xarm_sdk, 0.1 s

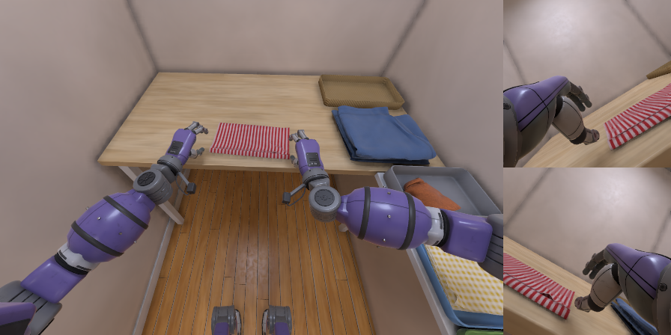R 542 -136 880, 76 10 -65, 65 0 76, 45, tips 15 17 124, 24 77 125, 6 77 125, -10 41 66. L 577 165 881, 73 -24 -65, -63 14 -76, 45, tips 15 -17 124, 24 -77 126, 7 -77 125, -10 -40 66. Base. Head 0 54. Camera 155 0 1314, 58 0 -81, 0 -100 0
right.set_servo_cartesian([542.5, -136.2, 879.8, 130.4, -3.7, 94.2])
right.set_gripper_position(400)
right.move_thumb(15.4, 17.0, 124.4)
right.move_index(23.6, 77.2, 125.5)
right.move_middle(6.1, 77.2, 125.0)
right.move_ring(-9.8, 40.6, 65.7)
left.set_servo_cartesian([576.5, 164.8, 880.8, -130.4, -2.6, -105.8])
left.set_gripper_position(402)
left.move_thumb(15.0, -16.7, 124.4)
left.move_index(24.0, -76.9, 125.6)
left.move_middle(6.5, -77.2, 125.3)
left.move_ring(-10.0, -39.9, 65.8)
base.move(0.0, 0.0, 0.0)
head.move(-0.1, 54.3)

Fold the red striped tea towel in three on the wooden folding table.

right.set_servo_cartesian([555.9, -132.8, 880.2, 133.5, -2.4, 93.0])
right.move_thumb(15.3, 17.1, 124.4)
right.move_index(24.0, 77.3, 125.3)
right.move_middle(6.7, 77.3, 124.4)
right.move_ring(-9.8, 40.3, 65.3)
left.set_servo_cartesian([588.8, 158.7, 880.1, -133.7, -2.1, -107.6])
left.move_index(23.4, -77.4, 125.7)
left.move_middle(6.5, -77.3, 125.3)
left.move_ring(-9.9, -39.3, 65.7)
base.move(0.2, 0.0, 0.0)
head.move(-0.1, 54.2)
